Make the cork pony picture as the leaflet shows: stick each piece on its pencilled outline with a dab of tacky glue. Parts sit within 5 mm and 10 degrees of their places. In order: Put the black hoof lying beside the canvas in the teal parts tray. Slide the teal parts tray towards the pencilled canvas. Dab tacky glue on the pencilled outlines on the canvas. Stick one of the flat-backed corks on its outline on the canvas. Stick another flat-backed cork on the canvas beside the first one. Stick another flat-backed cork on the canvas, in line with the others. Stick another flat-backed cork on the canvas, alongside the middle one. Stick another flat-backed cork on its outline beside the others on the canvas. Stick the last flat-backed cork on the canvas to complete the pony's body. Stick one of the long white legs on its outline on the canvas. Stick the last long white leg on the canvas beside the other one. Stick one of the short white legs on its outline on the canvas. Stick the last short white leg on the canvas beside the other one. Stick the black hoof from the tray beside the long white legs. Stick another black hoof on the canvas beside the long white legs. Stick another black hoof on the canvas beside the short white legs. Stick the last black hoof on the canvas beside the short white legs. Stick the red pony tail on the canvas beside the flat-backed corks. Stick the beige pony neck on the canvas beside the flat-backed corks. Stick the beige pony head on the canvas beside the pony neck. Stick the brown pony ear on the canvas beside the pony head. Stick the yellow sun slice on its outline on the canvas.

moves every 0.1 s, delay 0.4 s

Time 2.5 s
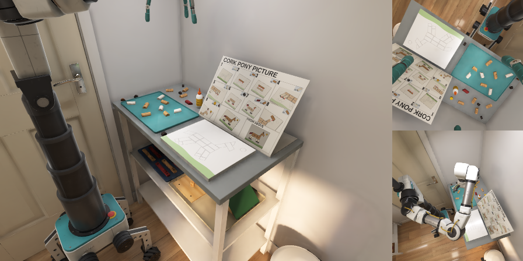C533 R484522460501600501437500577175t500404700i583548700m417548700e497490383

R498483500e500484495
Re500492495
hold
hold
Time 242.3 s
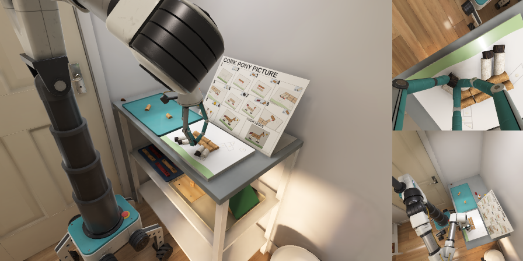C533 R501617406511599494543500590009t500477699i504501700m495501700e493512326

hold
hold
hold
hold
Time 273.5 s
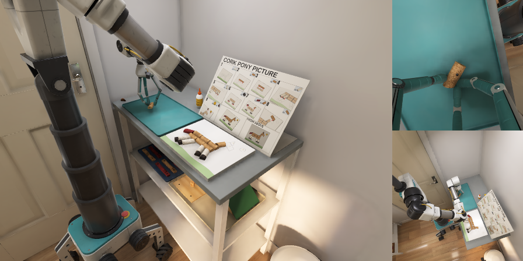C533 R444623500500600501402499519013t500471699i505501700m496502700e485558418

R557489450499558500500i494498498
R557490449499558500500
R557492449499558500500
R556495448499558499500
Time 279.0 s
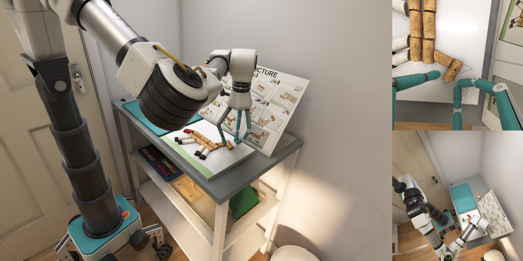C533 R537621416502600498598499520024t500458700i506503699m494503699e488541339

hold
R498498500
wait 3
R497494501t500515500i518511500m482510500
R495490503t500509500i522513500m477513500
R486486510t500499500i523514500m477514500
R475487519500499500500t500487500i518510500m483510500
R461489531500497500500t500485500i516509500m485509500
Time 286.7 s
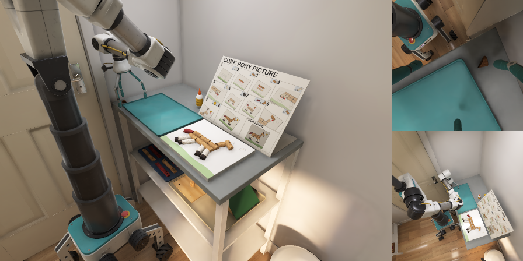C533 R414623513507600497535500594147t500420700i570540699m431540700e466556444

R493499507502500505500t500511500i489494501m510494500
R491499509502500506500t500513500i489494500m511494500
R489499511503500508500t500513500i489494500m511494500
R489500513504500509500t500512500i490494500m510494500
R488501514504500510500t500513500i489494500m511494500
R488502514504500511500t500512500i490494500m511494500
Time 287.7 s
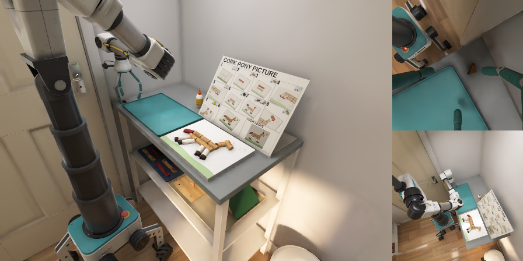C533 R409623518494600502536500593090t500450699i544526699m455527699e466558443

R493503507503500506500t500512500i490494500m510494500
Rt500511500i490494500m510494500
R497500502t500505500i496498500m509495500
Rt500503500i496498500m504498500
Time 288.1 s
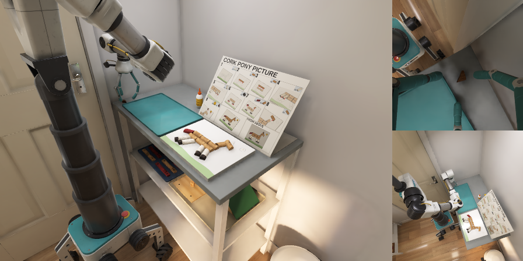C533 R405625523483598506535500594059t500466699i531518699m468519699e465559441

Rt500502499i497498499m502499499
Rt500509498i489494497m508495497
R499500500t500501500i498499500m502499500
R498507500t500505499i493496498m507495498
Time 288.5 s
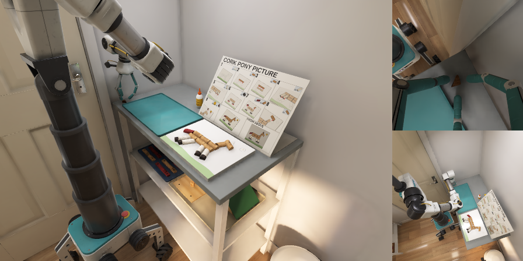C533 R404625524479598508536500593035t500478699i521512699m479512699e465560440

R498514501t500495502i504502502m496502502
R498516501t500496501
R498512501
R499507500i502501500
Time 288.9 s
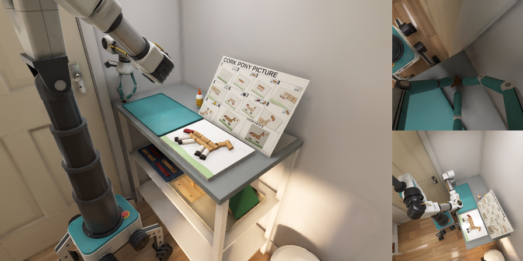C533 R404625524479597508536500593022t500482698i515509698m484509698e465560440

hold
hold
hold
Rt500502500i498499500m502499500
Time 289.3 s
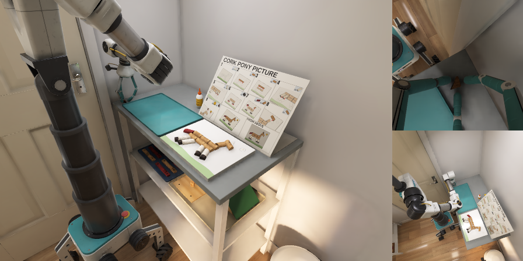C533 R403630525479598508536500593029t500479699i518510700m482510699e464561440

Rt500505500i496498500m504498500
Ri496498500
Rt500505500i496498500m503498500
Rt500505500i496498500m503498500
Rt500505500i496498500m503498500
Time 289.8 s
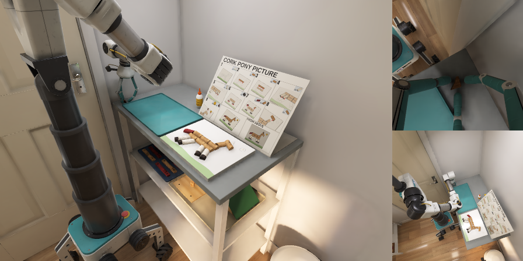C533 R404630525479598508536500593025t500481699i517510699m484510699e464561440

Rt500505500i496498500m503498500
Rt500501500i496497500m503498500
Rt500502499i497498499m502498499
Rt500506497i492495496m507495497
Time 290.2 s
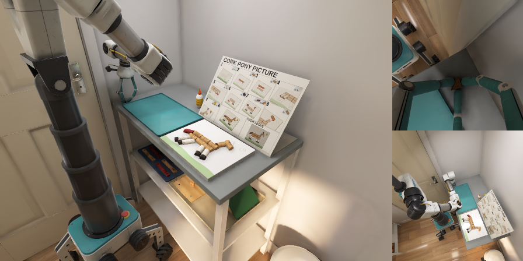C533 R403631525479598508536500593014t500488699i512507699m488507699e464561440

Rt500511496i487492494m512493495
Rt500511496m513493495
hold
Ri488491495
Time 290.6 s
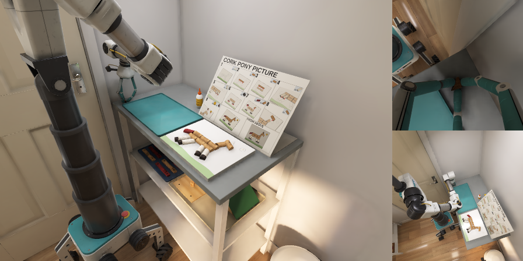C533 R403630525479598508536500593012t500488699i511507700m489506699e464561440

Rm511493496
hold
hold
R499494500t500508498i491492496m508494497e503496503
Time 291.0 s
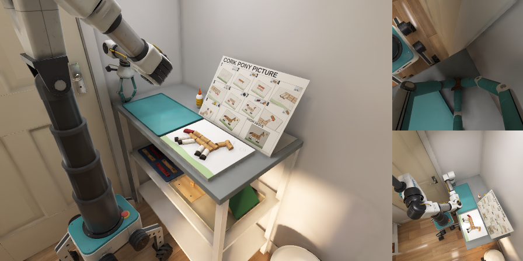C533 R404630525479598508536500593009t500490699i509507699m491506699e464561440

R500488499t500506499i493493497m506496498e506494503
R508481493500499499500t500505498i495494497m504497498
R519478484t500504499i496495498m500499500
R536478471500497499500i497495498m499499500
R551481460500494499500t500503499i498495499m498500501
R562484451499489499500
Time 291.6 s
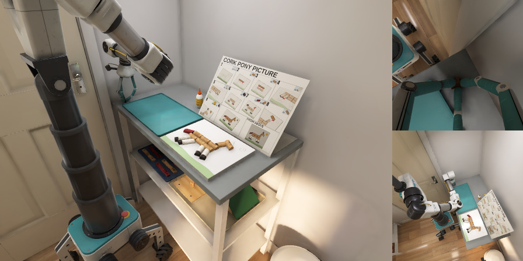C533 R404628524479598508535500594007t500489699i509506699m493505698e465560440

R569487447499484498500
R572488445499479498500e556474448
R573489444499476498500
R573488444499474498500i498496499
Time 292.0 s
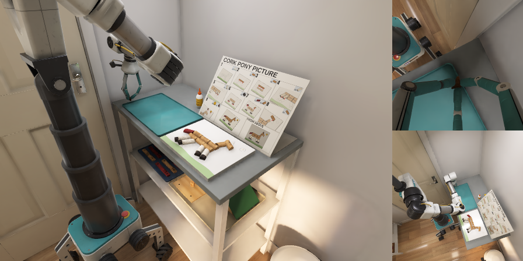C533 R415622516480598508532499595009t500489699i510506699m491505698e474558434

R573488444499473498500
R573489444499473498500
R573490443499473498500
R572492443498473499500
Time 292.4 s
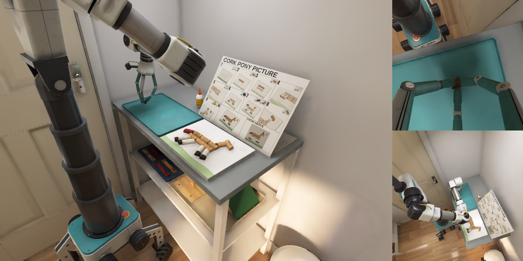C533 R439619498481598503510499599010t500489699i510506699m491505699e491552417

R572494444498473499500
R571497444498472500500
R572499444498473500500e514464450
R572501444498473501500
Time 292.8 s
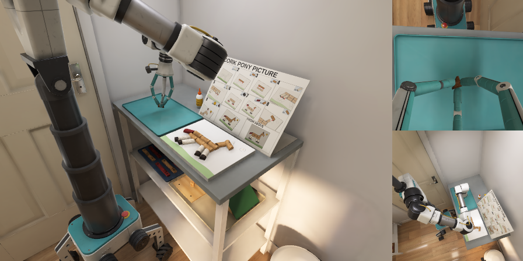C533 R466615478483599497477499597010t500489699i511506699m491505699e506538394

R573502444498473501500
R573503444498473501500
R573504444498473501500i496497498m501499499
R573504444499475501500
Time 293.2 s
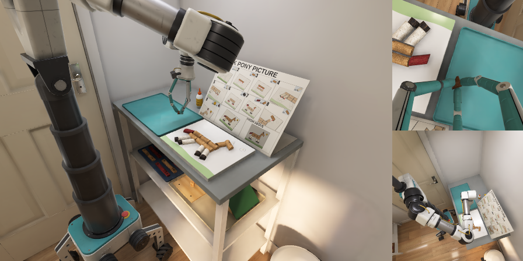C533 R490615460485598491450500586010t500489699i511505699m491505699e511527378

R571504446499478502500
R566503450499483501500i497497499m499500500
R559502455499488501500
R548503462499492500500e499490488
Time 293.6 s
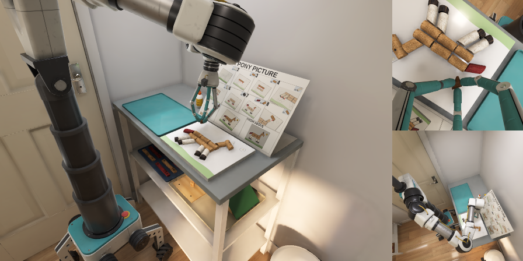C533 R510616444486598486429501571009t500489699i510506699m491505698e512521369

R538505470m502499500e500493493
R524507480
R513509489
R505506495m500500499
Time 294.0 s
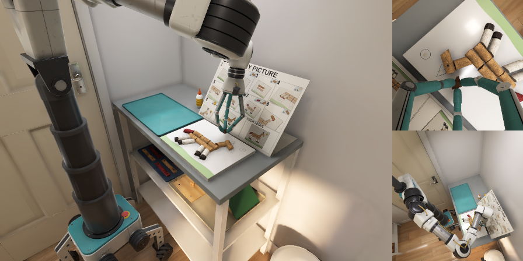C533 R532618429487598482418499557010t500489699i510506699m490506698e512516361

hold
hold
Rm501499500
hold
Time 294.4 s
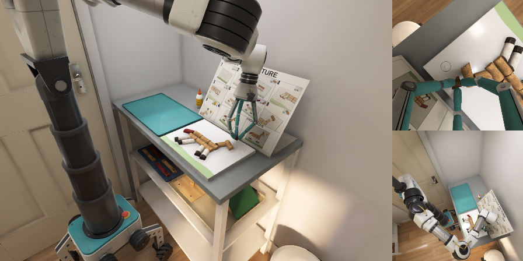C533 R540621422487597482416500554009t500489699i510506699m491505698e512515359

hold
hold
hold
R498498500
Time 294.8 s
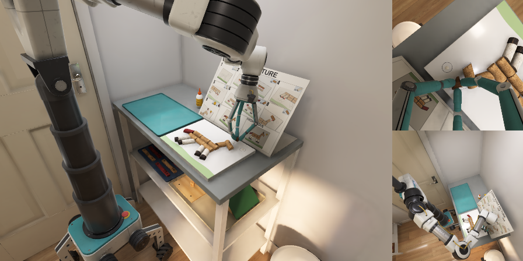C533 R541621422488598482416500554009t500489699i510506699m491505698e512515359

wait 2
R498506501
R498513502500500499500
R498516502
R498512502
R498506501
hold
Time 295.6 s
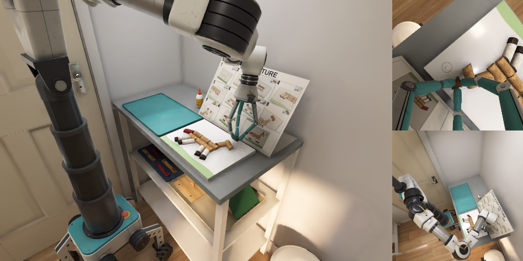C533 R540622422488598482416500555009t500489699i510506699m491505698e512516360

hold
Rt500502500i498497499
Rt500501500i499499500
Rt500500499i500501500m499500500
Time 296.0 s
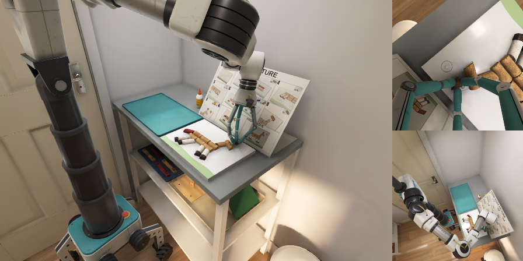C533 R540626423489598481416501555009t500489699i511506699m491505698e511517361

Rt500499500i501501500m499501500
Rt500498500i501501500m498501500
Rt500498500i502501500m497501500
R499499500t500498500i502501500m497501500
